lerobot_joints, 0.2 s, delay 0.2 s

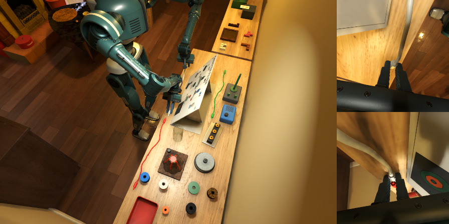R joints 62 14 -121 84 56 -95 0, 354 -196 17, 6 -67 -74, 100 1 7, 13. L joints 76 29 -123 108 58 -78 5, 346 192 66, 7 35 -93, -99 -4 -9, 13. Torso joints 494. Base. Camera 580 -775 996, -20 49 -85, 93 35 -1
{"right_j1.pos": 62.3, "right_j2.pos": 14.4, "right_j3.pos": -121.3, "right_j4.pos": 84.3, "right_j5.pos": 55.7, "right_j6.pos": -95.3, "right_j7.pos": -0.1, "right_grip.pos": 12, "left_j1.pos": 75.7, "left_j2.pos": 29.5, "left_j3.pos": -123.4, "left_j4.pos": 108.1, "left_j5.pos": 57.5, "left_j6.pos": -78.2, "left_j7.pos": 5.5, "left_grip.pos": 12, "t1.pos": 494.0, "forward.pos": 0.0, "left.pos": 0.0, "turn_left.pos": 0.0}

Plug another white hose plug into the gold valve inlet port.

{"right_j1.pos": 63.4, "right_j2.pos": 16.4, "right_j3.pos": -120.5, "right_j4.pos": 87.5, "right_j5.pos": 55.8, "right_j6.pos": -94.4, "right_j7.pos": 0.0, "right_grip.pos": 0, "left_j1.pos": 76.6, "left_j2.pos": 30.4, "left_j3.pos": -122.6, "left_j4.pos": 109.1, "left_j5.pos": 59.0, "left_j6.pos": -77.6, "left_j7.pos": 3.8, "left_grip.pos": 6, "t1.pos": 494.1, "forward.pos": 0.0, "left.pos": 0.0, "turn_left.pos": 0.0}
